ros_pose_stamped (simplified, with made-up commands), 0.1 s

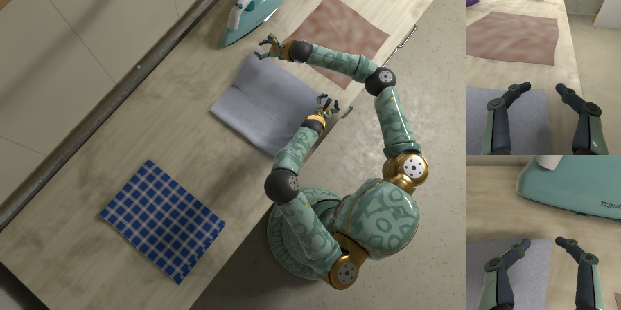R 644 -254 35, 79 13 -59, 16 -99 0, 27, tips 0 -20 96, 0 18 97. L 349 -260 33, 8 -89 -44, -100 -9 0, 27, tips 0 19 96, 0 -19 96. Camera 324 270 1110, 14 -17 -98, -77 -63 0
right_pose: {position: {x: 0.6437, y: -0.2544, z: 0.0346}, orientation: {x: -0.889, y: -0.074, z: -0.450, w: 0.037}}
right_gripper: {position: 0.0272}
right_thumb: {thumb_x: 0.0000, thumb_y: -0.0196, thumb_z: 0.0962}
right_index: {index_x: 0.0000, index_y: 0.0185, index_z: 0.0970}
left_pose: {position: {x: 0.3486, y: -0.2600, z: 0.0333}, orientation: {x: 0.625, y: -0.575, z: 0.391, w: 0.356}}
left_gripper: {position: 0.0272}
left_thumb: {thumb_x: 0.0000, thumb_y: 0.0192, thumb_z: 0.0964}
left_index: {index_x: 0.0000, index_y: -0.0189, index_z: 0.0965}

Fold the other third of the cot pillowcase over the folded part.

right_pose: {position: {x: 0.6429, y: -0.2526, z: 0.0344}, orientation: {x: -0.889, y: -0.074, z: -0.449, w: 0.037}}
right_gripper: {position: 0.0273}
right_thumb: {thumb_x: 0.0000, thumb_y: -0.0198, thumb_z: 0.0969}
right_index: {index_x: 0.0000, index_y: 0.0188, index_z: 0.0971}
left_pose: {position: {x: 0.3490, y: -0.2581, z: 0.0333}, orientation: {x: 0.625, y: -0.575, z: 0.391, w: 0.356}}
left_gripper: {position: 0.0274}
left_thumb: {thumb_x: 0.0000, thumb_y: 0.0185, thumb_z: 0.0964}
left_index: {index_x: 0.0000, index_y: -0.0190, index_z: 0.0965}
